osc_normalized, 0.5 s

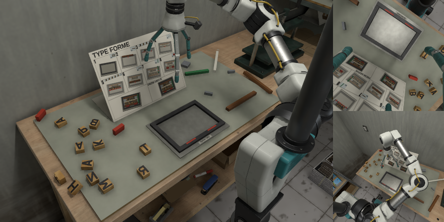R 513 -69 289, 0 0 -100, 0 100 0, 175, tips 0 -96 200, 83 48 200, -83 48 200. Base. Camera -117 553 854, 53 -52 -67, -66 -75 5

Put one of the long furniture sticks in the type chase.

[-0.057, -0.150, -0.073, -0.006, -0.008, 0.173, -0.89, 0.000, 0.028, 0.002, -0.029, -0.015, 0.001, 0.029, -0.015, 0.001, 0.000, 0.000, 0.000]
